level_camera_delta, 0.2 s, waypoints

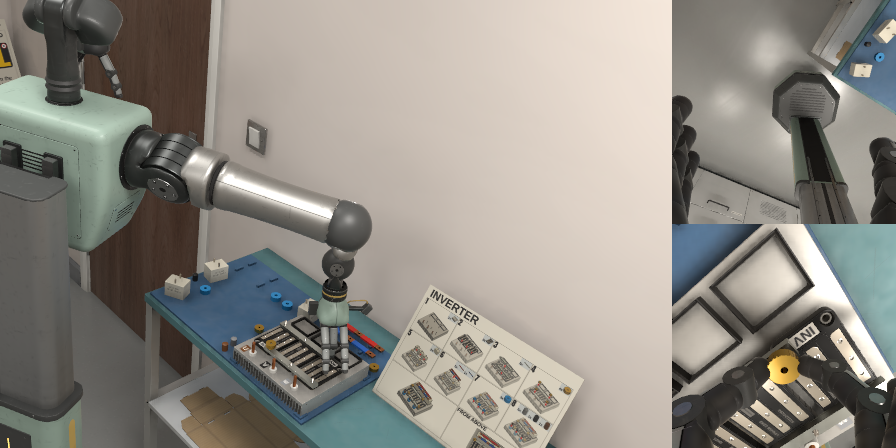R 138 1149 1425, 2 99 -11, 21 -12 -97, 17, tips 0 -19 143, 23 90 139, 0 17 145, -23 86 141. L -523 692 1795, 0 100 0, 94 0 -33, 126, tips 0 76 145, 23 -74 147, 0 -74 147, -23 -74 147. Base. Camera 1239, 7 49 87, 99 -14 0

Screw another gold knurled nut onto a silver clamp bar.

R499500500500554500485t500520491i500497502m500468483r500493504 L500500500 B500500500
